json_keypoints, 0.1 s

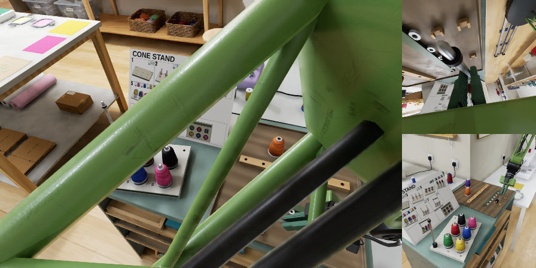R 784 -148 72, -18 62 -77, -96 -28 0, 9. Camera 480 -163 683, 51 45 -73, 62 -79 -6
{"arm": {"points": [805.9, -221.9, 163.9, 797.7, -144.0, 71.8, 770.3, -152.1, 71.8]}}

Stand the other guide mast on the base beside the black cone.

{"arm": {"points": [812.7, -188.8, 206.4, 804.9, -126.2, 103.9, 785.7, -131.6, 103.9]}}
